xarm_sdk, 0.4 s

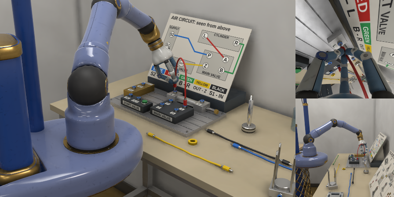R 559 344 101, 34 -32 -88, 63 -62 47, 5, tips 0 -10 146, 9 5 146, -10 4 146. Base. Camera -334 -1049 731, 44 80 -40, 87 -49 0
arm.set_servo_cartesian([558.9, 344.4, 100.6, 152.1, -0.3, 45.9])
arm.set_gripper_position(32)
arm.move_thumb(0.0, -10.2, 145.8)
arm.move_index(9.2, 5.4, 146.4)
arm.move_middle(-10.3, 4.4, 145.6)
base.move(0.0, 0.0, 0.0)

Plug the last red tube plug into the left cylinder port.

arm.set_servo_cartesian([560.5, 343.7, 100.1, 152.3, -0.9, 45.9])
arm.set_gripper_position(0)
arm.move_thumb(0.0, 0.4, 140.3)
arm.move_index(-6.2, -3.8, 136.7)
arm.move_middle(3.0, -1.7, 137.7)
